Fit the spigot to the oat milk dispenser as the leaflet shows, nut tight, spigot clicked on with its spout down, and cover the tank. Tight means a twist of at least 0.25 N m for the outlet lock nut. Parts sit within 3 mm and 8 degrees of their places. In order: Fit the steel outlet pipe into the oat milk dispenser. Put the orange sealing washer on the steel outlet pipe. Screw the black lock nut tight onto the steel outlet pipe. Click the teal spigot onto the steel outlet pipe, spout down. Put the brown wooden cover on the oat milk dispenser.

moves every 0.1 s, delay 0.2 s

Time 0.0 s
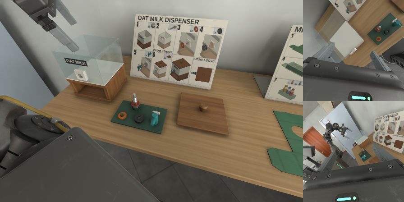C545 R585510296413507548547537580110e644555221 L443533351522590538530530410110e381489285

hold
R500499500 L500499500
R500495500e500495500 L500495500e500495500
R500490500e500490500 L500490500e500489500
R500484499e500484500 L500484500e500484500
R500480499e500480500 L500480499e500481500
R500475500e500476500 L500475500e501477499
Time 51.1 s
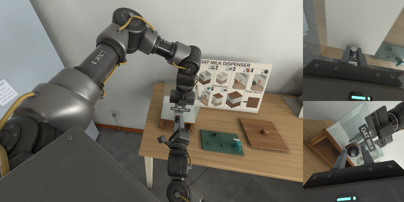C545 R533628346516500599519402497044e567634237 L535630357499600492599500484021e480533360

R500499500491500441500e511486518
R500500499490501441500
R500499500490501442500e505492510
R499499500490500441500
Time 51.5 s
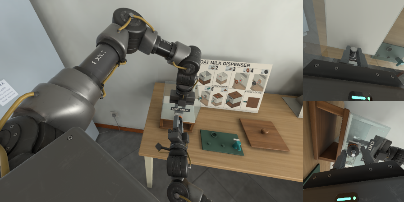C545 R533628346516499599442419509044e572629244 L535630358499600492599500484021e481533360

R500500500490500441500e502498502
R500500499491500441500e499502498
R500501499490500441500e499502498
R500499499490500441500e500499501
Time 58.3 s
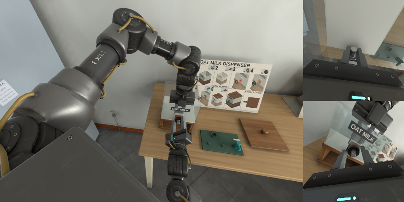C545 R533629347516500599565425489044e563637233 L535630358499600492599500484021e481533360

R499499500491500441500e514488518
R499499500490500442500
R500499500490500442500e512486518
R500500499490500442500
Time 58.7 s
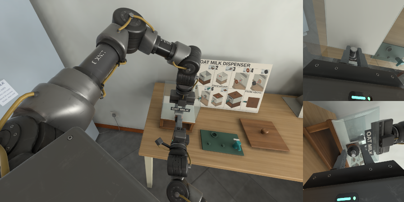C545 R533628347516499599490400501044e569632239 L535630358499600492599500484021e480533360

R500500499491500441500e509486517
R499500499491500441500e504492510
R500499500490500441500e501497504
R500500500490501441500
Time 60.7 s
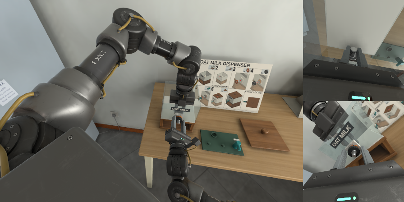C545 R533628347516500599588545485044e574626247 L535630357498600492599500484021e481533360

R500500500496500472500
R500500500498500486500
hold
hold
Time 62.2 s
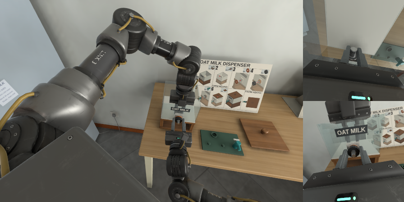C545 R533629347516499599598490484035e575623251 L535630358498600492599500484021e481533360

R500500500502500511500
R500500500504500525500e498504496
R500500500506500540500
R500500500508500551500
R500500500509500558500
R500500500509500559500e491513485
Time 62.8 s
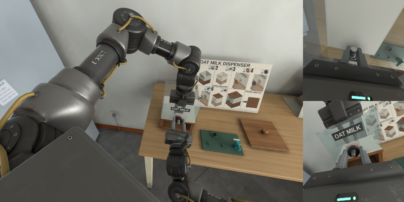C545 R533628347516500599597521484035e575625249 L535630358498600492599500484021e481533360

R500500500509500559500
R500500500509500558500
R499499500510500559500e487512484
R499499500510500559500
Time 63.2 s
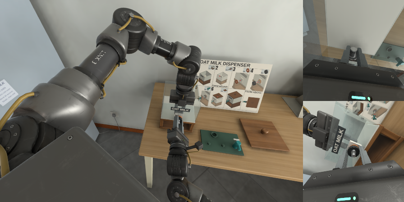C545 R533628347516500599542590493035e570632240 L535630358498600492599500484021e481533360

R499499500510500559500
R499499500510500559500e484510485
R499499500510500559500
R500499500510500558500e492504492
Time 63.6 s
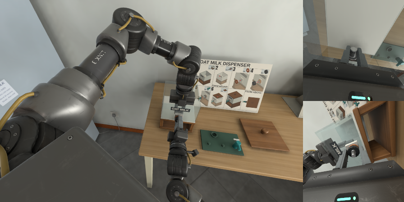C545 R533629347517500599472596505035e565635236 L535630358498600492599500483021e481533360

R500499500510500559500e498501498
R500499500510500558500e502499501
R500499500510500560500e501500500
R500499500510500560500e501500500
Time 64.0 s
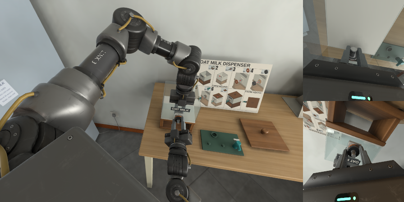C545 R533629347517500599412545515035e561637232 L535630358498600492599500483021e481533360

R500499500510500559500e501500500
R500499500510500558500e501500500
R501499500510500559500e501500500
R501499500510500559500e501500500
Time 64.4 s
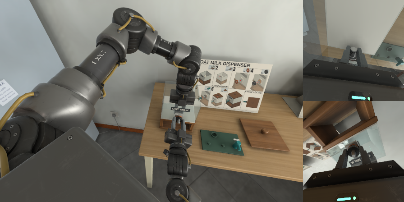C545 R533629347516500599408464515035e561637232 L535630358498600492599500484021e481533360

R501499500510500559500e501499501
R500500500510500559500e500499501
R500500500510501559500e500500501
R500500500510501559500e499500500
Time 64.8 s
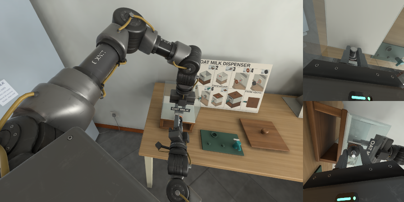C545 R533628347516500599465407506035e561637232 L535630358499600492599500484021e481533360

R501500500510500559500e500500500
R501499500510500557500e500500500
R501500500507500544500e501500501
R500500500505500531514e500499501
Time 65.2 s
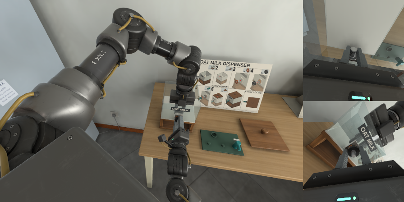C545 R533629347516500599544411493035e561637232 L535630358499600492599500484021e481533360

R500500500503500516509
hold
hold
hold
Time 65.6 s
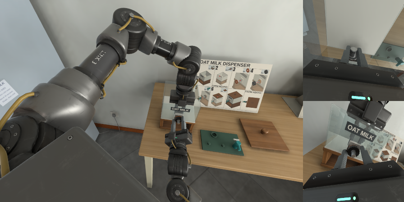C545 R533629347516500599580441487047e561637232 L535631358499600492599500484021e481533360

hold
R500500499499500498500
R500499499498500486500
R500499499496500472500e509496509
R500500500493500458500
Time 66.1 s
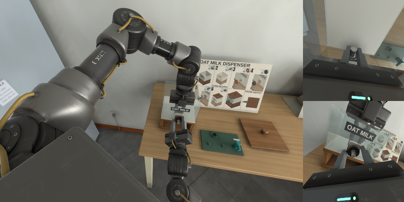C545 R533629347516500599580441487044e561637232 L535631358499600492599500484021e481533360

R500500500491500447500e515490516
R500499500491500443500
R500499500491500441500e515487518
R499500500490500442500
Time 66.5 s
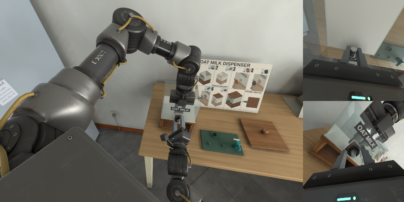C545 R533628347516500599539408493044e566635236 L535630357499600492599500484021e480533360

R500499500490501441500e512486519
R499499500491500441500
R500499500491500441500e510485517
R500500499490500441500e505492510
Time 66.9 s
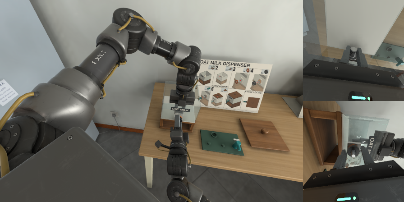C545 R533629347516500599459409507044e571630243 L535630358498600492599500484021e481533360

R500500499490501442500
R500500499490500441500e500499502
R500499500491500442500e499501498
R500500500490500441500e498503496
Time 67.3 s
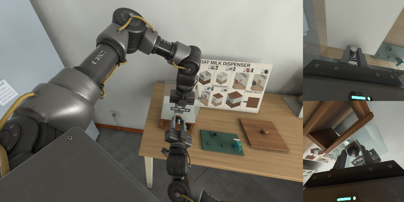C545 R533628347516500599406469515044e574626248 L535630358498600492599500484021e480533360

R500500499490501441500
R500500499491500441500e500499501
R500500500491500441500e499501499
R500500500490500441500e499502498
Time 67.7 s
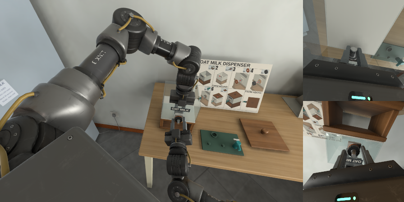C545 R533628347517500599419558514044e574626248 L535630358499600492599500484021e481533360

R500499499490500442500e499501500
R500499499491500442500e500500500
R500500500491500441500e500500501
R500500500491500440500e499500501
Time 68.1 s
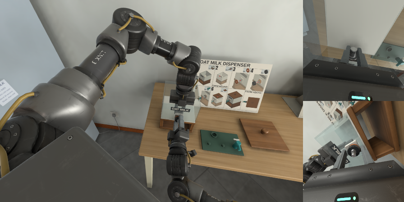C545 R533628347516500599478597504044e574626247 L535630358498600492599500484021e481533360

R500500499490500441500e499500500
R500499499490500442500e500499500
R500499499491500442500e500499501
R500500500491500441500
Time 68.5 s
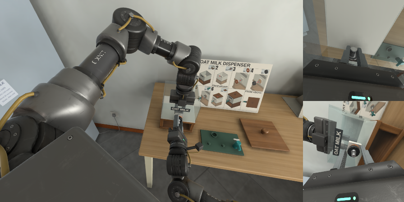C545 R533629347516500599564576489044e574626248 L535630357498600492599500484021e481533360

R500500500491500444500
R500499500493500456500
R500499499496500472500
R500499499498500486500
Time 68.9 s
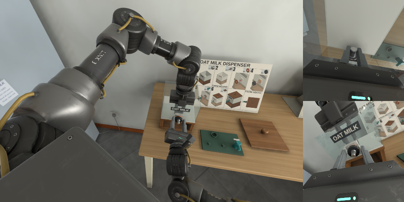C545 R533629347516500599598515484044e575624250 L535630358498600492599500484021e481533360

hold
hold
R499500500500500500460
R499500500500500500460
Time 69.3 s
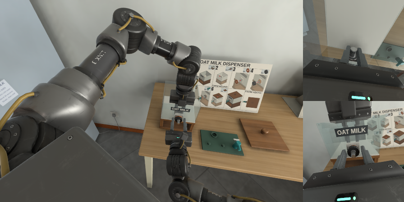C545 R533628347516500599598488484044e576622252 L535630358498600492599500484021e481533360

R500500500500500500461
hold
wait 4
R500500500502500512500
R500500500504500524500
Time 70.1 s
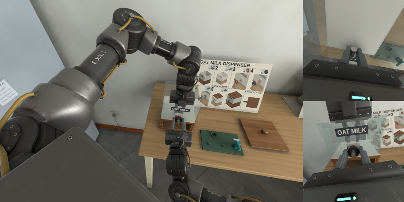C545 R533628347516500599598488484035e576622252 L535630358498600492599500484021e481533360

R500500500505500534500e496507492
R500500500506500538500
R500500500507500540500
R500500500507500541500
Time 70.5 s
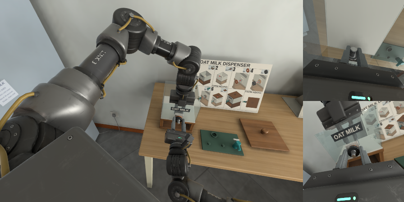C545 R533629347516500599596523484035e575624250 L535631358498600492599500484021e481533360

R500500500507500541500e495509490
R500500500506500540500
R500500500506500538500
R500500500506500536500
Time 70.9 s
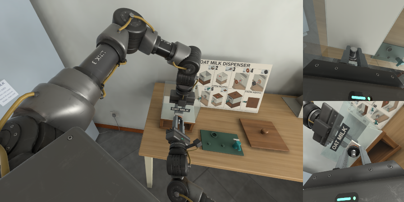C545 R533629347516499599568572489035e572628245 L535630358498600492599500484021e481533360

R499499500505500532500
R499499500505500529500
R499499500505500527500e495504494
R499499500505500527500
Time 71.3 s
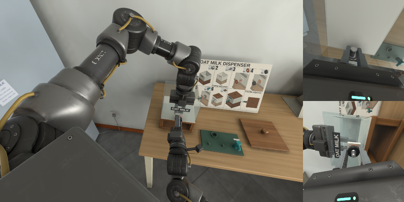C545 R533629347517500599527596496035e569632241 L535630358498600492599500483021e481533360

R499499500505500527500
R499499500505500527500
R499499500505500527500
R499499500504500526500
